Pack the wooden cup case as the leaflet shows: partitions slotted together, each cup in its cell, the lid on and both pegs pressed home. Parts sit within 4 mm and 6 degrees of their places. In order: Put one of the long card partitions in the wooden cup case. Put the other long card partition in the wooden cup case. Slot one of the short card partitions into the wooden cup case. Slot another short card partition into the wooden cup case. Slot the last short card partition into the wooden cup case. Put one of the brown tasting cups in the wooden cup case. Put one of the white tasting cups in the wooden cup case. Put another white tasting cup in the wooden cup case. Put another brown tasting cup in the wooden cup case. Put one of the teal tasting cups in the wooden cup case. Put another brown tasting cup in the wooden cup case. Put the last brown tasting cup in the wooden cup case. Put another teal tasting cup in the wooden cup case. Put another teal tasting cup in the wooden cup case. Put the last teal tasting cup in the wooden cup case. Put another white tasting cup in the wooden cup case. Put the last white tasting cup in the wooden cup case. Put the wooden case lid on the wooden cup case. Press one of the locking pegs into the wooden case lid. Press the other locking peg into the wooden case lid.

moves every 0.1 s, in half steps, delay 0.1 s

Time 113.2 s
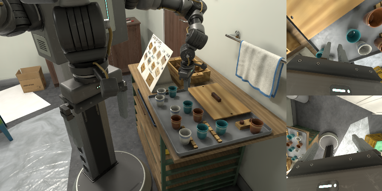C532 R470579333500600500431500428110e411502330 L545654495506599508450510414023e563561537

L456500437e521504400
L459500442e517496401
L463502447e512490403
L465502448500500500503e508488404
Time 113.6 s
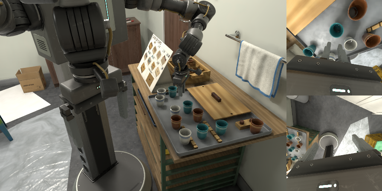C532 R470579333500600500431500428110e411502330 L537654483506599509450510414023e567561521

L467500450e502488409
L466502454e498492416
L468504459501500502496e494498429
L471508464e492502437
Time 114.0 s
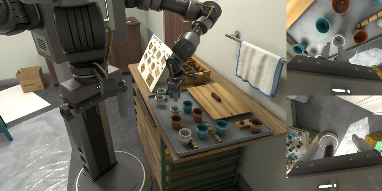C532 R470579333500600500431500428110e411501330 L529655472506599509450510414026e567559501

L479518473500500500500e489510453
L486528483
L492534491
L499534496
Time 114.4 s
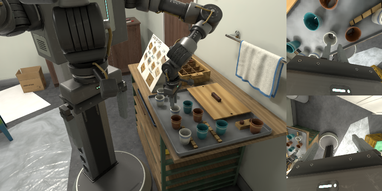C532 R470579333500600500431500427110e411502330 L524658466506599509450511414022e565561491

L502532501
L501526502
L499522502
L500520500
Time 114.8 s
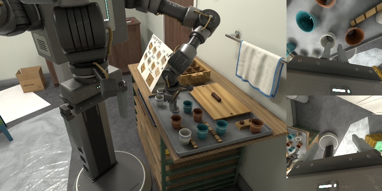C532 R470579333500600500431500427110e411502330 L524665466505599509450511414022e563566492

L498516499
L498512499
L500506500
hold
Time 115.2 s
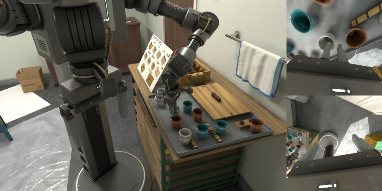C532 R470579333500600500431500428110e411502330 L524669466506599509450511414022e562568492

hold
L500500500500500500478
hold
hold
hold
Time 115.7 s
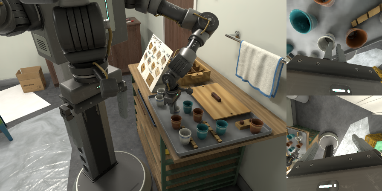C532 R470579333500600500431500428110e411502330 L524669466506599509450511414006e562569492

hold
hold
L498490499
L498480499
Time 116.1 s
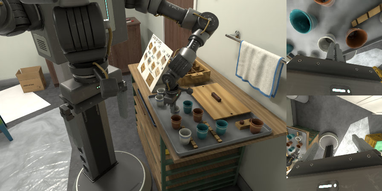C532 R470579333500600500431500428110e411502330 L524669466506599509450511414005e562569492

L500470500
L500464500
L500458500
L498452499
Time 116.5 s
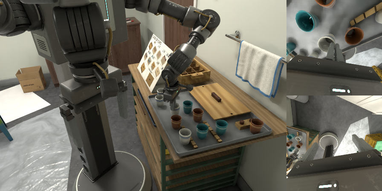C532 R470579333500600500431500428110e411502330 L524663466506599509450510414005e564565492

L500442500e511452483
L503436503e515432477
L513440520e519432506
L528450540e522448546
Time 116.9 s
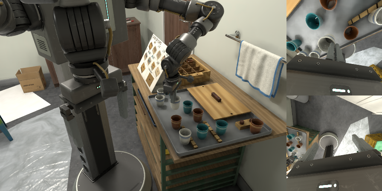C532 R470579333500600500431500428110e411502330 L524651466506599509450510414005e566555489

L541472558e521468583
L549492573e516482607
L553500576
L554500577
